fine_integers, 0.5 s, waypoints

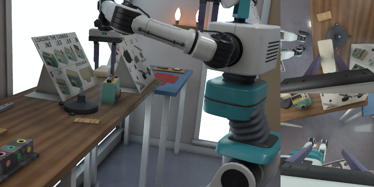R 270 -176 351, 0 0 -100, 0 -100 0, 128. L 542 199 159, -1 -1 -100, 89 45 -1, 55. Base. Camera -347 1300 430, 52 -82 -25, -83 -55 8
26957,-17644,35112,31407,-51,11,12800,54200,19866,15878,-16495,-26724,266,5534,0,0,0

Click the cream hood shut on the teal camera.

26975,-17591,35113,31415,-59,12,12800,54279,16955,15803,-16126,-26958,81,4968,-21,1,-1
